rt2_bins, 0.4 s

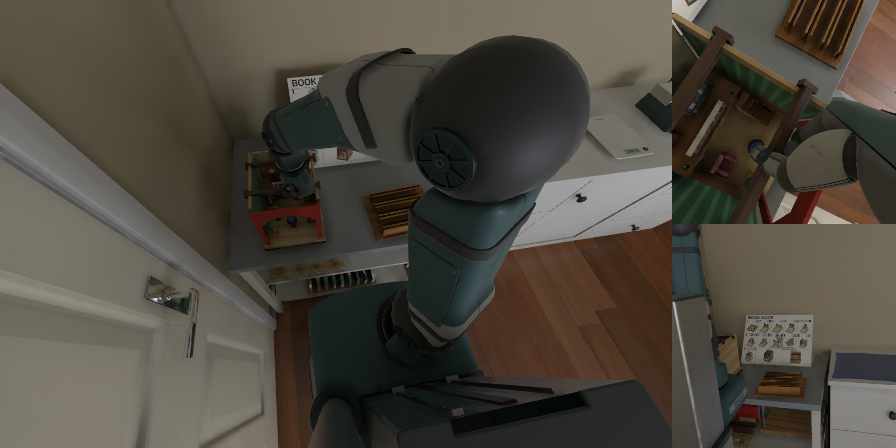R 420 228 974, 19 62 -76, -14 -75 -64, 0, tips 42 50 118, 19 50 122, 5 40 64. Base. Head -10 61. Camera 5 162 1523, 48 -8 -87, -17 -99 0

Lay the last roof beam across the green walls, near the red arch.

0 128 128 126 128 128 128 255 128 128 128 128 128 128 128 128 128 128 128 128 128 128
